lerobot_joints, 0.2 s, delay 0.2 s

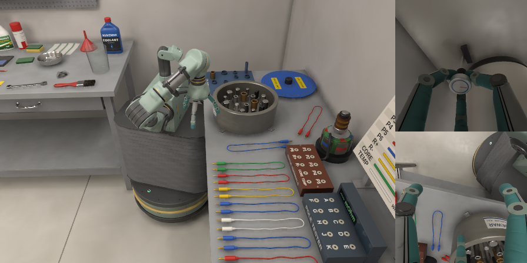R joints 166 50 -118 98 -112 162 66, 289 -318 986, 0 0 -100, 0 100 0, 142, tips 0 -82 147, 71 41 147, -71 41 147. L joints -5 56 -55 55 -124 47 -74, 62 589 129, -31 11 -94, 43 -87 -24, 15, tips 0 16 145, 14 -8 145, -12 -7 144. Torso joints 7. Base. Camera 576 -1293 1707, -23 75 -63, 96 27 -2
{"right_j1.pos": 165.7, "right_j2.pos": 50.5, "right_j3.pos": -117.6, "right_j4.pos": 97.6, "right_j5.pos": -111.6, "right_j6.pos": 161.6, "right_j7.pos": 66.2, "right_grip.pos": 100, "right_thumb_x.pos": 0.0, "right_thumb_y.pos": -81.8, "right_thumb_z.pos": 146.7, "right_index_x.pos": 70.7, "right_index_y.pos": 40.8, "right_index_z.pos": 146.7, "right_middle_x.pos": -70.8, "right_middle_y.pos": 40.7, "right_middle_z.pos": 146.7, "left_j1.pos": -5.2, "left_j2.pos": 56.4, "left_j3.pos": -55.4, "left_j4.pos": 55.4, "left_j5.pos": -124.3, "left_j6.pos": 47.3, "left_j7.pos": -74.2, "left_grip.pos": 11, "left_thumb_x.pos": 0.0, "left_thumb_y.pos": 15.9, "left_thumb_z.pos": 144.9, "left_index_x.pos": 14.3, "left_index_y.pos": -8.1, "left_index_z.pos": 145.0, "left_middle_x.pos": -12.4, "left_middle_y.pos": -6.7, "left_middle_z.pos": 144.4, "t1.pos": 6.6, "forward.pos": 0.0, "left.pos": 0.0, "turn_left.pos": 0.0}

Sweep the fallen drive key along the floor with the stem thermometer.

{"right_j1.pos": 165.7, "right_j2.pos": 50.5, "right_j3.pos": -117.6, "right_j4.pos": 97.6, "right_j5.pos": -111.6, "right_j6.pos": 161.6, "right_j7.pos": 66.2, "right_grip.pos": 100, "right_thumb_x.pos": 0.0, "right_thumb_y.pos": -81.8, "right_thumb_z.pos": 146.7, "right_index_x.pos": 70.7, "right_index_y.pos": 40.7, "right_index_z.pos": 146.8, "right_middle_x.pos": -70.7, "right_middle_y.pos": 40.7, "right_middle_z.pos": 146.8, "left_j1.pos": -6.8, "left_j2.pos": 57.3, "left_j3.pos": -54.8, "left_j4.pos": 59.9, "left_j5.pos": -126.3, "left_j6.pos": 45.5, "left_j7.pos": -69.5, "left_grip.pos": 0, "left_thumb_x.pos": 1.0, "left_thumb_y.pos": -8.1, "left_thumb_z.pos": 130.9, "left_index_x.pos": -13.5, "left_index_y.pos": 11.7, "left_index_z.pos": 122.0, "left_middle_x.pos": 9.6, "left_middle_y.pos": 7.3, "left_middle_z.pos": 129.4, "t1.pos": 6.6, "forward.pos": 0.2, "left.pos": 0.0, "turn_left.pos": 0.0}
